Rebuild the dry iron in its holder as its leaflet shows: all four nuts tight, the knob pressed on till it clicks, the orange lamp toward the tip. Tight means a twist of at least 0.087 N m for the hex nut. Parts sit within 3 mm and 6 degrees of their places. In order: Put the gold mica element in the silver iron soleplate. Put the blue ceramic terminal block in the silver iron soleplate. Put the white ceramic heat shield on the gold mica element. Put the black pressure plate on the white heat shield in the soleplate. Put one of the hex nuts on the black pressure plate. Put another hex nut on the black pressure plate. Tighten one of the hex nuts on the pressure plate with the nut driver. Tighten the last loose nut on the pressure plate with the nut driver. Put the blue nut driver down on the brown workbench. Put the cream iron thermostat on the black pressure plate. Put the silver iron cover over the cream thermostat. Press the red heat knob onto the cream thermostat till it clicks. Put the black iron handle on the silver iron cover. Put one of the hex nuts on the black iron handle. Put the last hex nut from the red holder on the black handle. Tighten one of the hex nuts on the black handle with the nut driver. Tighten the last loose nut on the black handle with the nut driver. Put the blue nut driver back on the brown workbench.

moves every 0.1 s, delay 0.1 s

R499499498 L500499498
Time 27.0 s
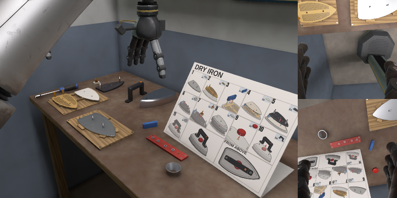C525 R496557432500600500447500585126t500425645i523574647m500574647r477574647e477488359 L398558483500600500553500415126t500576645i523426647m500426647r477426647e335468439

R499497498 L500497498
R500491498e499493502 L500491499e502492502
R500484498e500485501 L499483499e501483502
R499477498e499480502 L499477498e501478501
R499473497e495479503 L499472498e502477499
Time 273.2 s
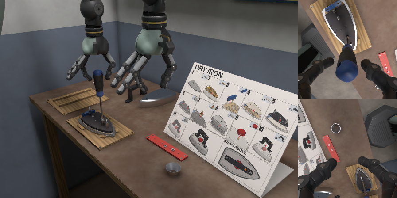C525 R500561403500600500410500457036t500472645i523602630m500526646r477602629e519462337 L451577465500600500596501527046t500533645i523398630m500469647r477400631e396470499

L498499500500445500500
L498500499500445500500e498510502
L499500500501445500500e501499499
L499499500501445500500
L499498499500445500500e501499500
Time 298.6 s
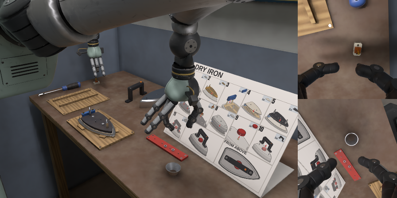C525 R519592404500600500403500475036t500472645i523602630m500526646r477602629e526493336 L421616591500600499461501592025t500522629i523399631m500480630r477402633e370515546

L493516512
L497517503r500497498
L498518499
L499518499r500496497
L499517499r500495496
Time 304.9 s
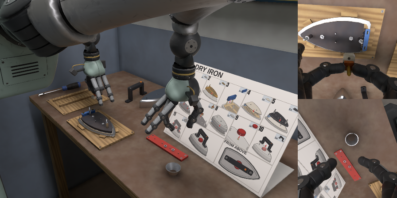C525 R519592404500600500403500475036t500472645i523602630m500526646r477602629e526493336 L444603478500600501436499577010t500516629i523421645m500489631r477413641e408502537

L503519478
L501517492
R498499501 L499510499500500499500
hold
hold
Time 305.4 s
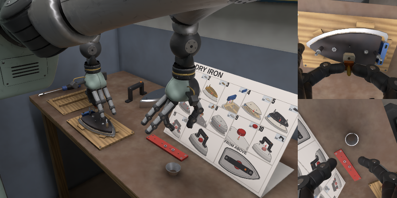C525 R519592404500600500403500475036t500472645i523602630m500526646r477602629e526493336 L445611470500600500434500575010t500516629i523421645m500489631r477413641e420509531

hold
hold
hold
L498500501
hold
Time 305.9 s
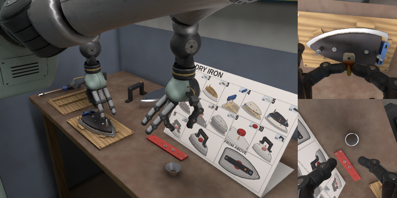C525 R519592404500600500403500475036t500472645i523602630m500526646r477602629e526493336 L445611470500600500434500575010t500516629i523421645m500489631r477413641e420509531

hold
hold
L498508501500501500500
L497516502
L497516502500501500500
L498512501
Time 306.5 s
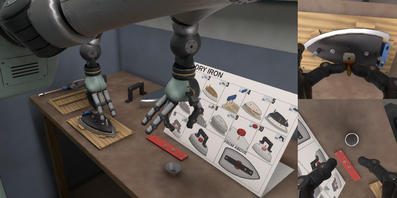C525 R519592404500600500403500475036t500472645i523602630m500526646r477602629e526493336 L445615471500600500435500576010t500516629i523421645m500489631r477413641e419512532

L499506500
hold
hold
hold
hold
L499505500
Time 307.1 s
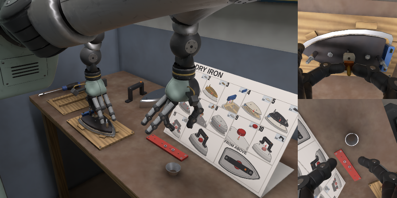C525 R519592404500600500403500475036t500472645i523602630m500526646r477602629e526493336 L445618471500600500435500576010t500516629i523421645m500489631r477413641e420515532

L500510500
L500511500
L500509500
L499507499e502501500
L499504499e501501500
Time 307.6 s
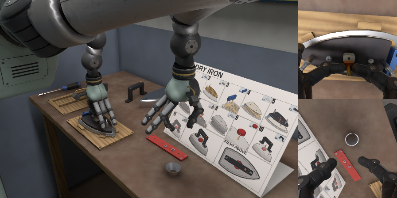C525 R519592404500600500403500475036t500472645i523602630m500526646r477602629e526493336 L445623471500600500435500576010t500516629i523421645m500489631r477413641e420519531

L499502500e500501500
hold
hold
hold
L499501500
L499502500
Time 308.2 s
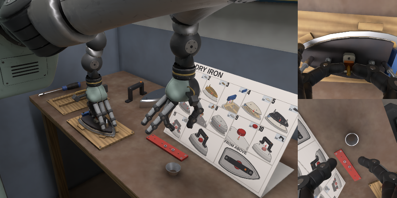C525 R519592404500600500403500475036t500472645i523602630m500526646r477602629e526493336 L445624471500600500435500576010t500516629i523421645m500489631r477413641e421519531

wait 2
Lt500495498m500509495
Lt500498499m500503498
Lt500501500m500499500
hold
Lt500502500
Li500498499m500498500r500499499
Lt500505500i500488493m500494500r500492494
Lt500505500i500483490m500492500r500488491
Li500483489
